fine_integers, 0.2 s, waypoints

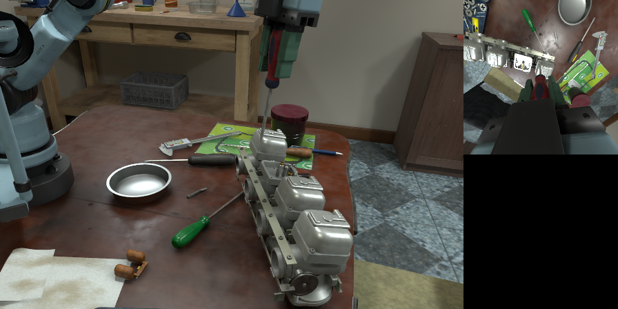R 394 -281 275, -12 3 -99, -8 100 4, 31. Camera 26 -741 424, 47 74 -48, 85 -52 3
39393,-28150,27505,1326,-30236,-605,3149

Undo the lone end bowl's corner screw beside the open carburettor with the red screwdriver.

39392,-28149,27205,1327,-30237,-610,2199
